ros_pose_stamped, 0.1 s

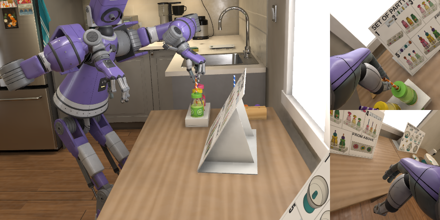R 405 -289 227, -1 0 -100, 97 -24 -1, 67, tips 15 6 125, 24 88 126, 7 88 125, -10 40 66. L 474 145 204, 4 2 -100, -99 -16 -4, 0, tips 15 -35 125, 16 -53 126, 7 -44 67, -10 -41 60. Base. Camera 1312 -1229 548, -57 77 -28, 81 58 -6
right_pose: {position: {x: 0.4053, y: -0.2886, z: 0.2267}, orientation: {x: -0.786, y: -0.618, z: 0.002, w: 0.004}}
right_gripper: {position: 0.0666}
right_thumb: {thumb_x: 0.0151, thumb_y: 0.0062, thumb_z: 0.1246}
right_index: {index_x: 0.0235, index_y: 0.0877, index_z: 0.1256}
right_middle: {middle_x: 0.0067, middle_y: 0.0877, middle_z: 0.1253}
right_ring: {ring_x: -0.0099, ring_y: 0.0403, ring_z: 0.0659}
left_pose: {position: {x: 0.4737, y: 0.1449, z: 0.2041}, orientation: {x: -0.763, y: 0.646, z: -0.008, w: 0.017}}
left_gripper: {position: 0.0000}
left_thumb: {thumb_x: 0.0150, thumb_y: -0.0350, thumb_z: 0.1246}
left_index: {index_x: 0.0163, index_y: -0.0530, index_z: 0.1260}
left_middle: {middle_x: 0.0065, middle_y: -0.0444, middle_z: 0.0673}
left_ring: {ring_x: -0.0098, ring_y: -0.0414, ring_z: 0.0598}
base: {forward: 0.0000, left: 0.0000, turn_left: 0.000}

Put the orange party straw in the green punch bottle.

right_pose: {position: {x: 0.4051, y: -0.2887, z: 0.2266}, orientation: {x: -0.786, y: -0.618, z: 0.002, w: 0.004}}
right_gripper: {position: 0.0669}
right_thumb: {thumb_x: 0.0152, thumb_y: 0.0063, thumb_z: 0.1247}
right_index: {index_x: 0.0235, index_y: 0.0876, index_z: 0.1256}
right_ring: {ring_x: -0.0099, ring_y: 0.0402, ring_z: 0.0660}
left_pose: {position: {x: 0.4749, y: 0.1442, z: 0.1981}, orientation: {x: -0.763, y: 0.646, z: -0.009, w: 0.017}}
left_thumb: {thumb_x: 0.0150, thumb_y: -0.0415, thumb_z: 0.1228}
left_index: {index_x: 0.0175, index_y: -0.0477, index_z: 0.1248}
left_middle: {middle_x: 0.0065, middle_y: -0.0444, middle_z: 0.0674}
left_ring: {ring_x: -0.0098, ring_y: -0.0413, ring_z: 0.0599}
base: {forward: 0.0001, left: -0.0001, turn_left: 0.000}
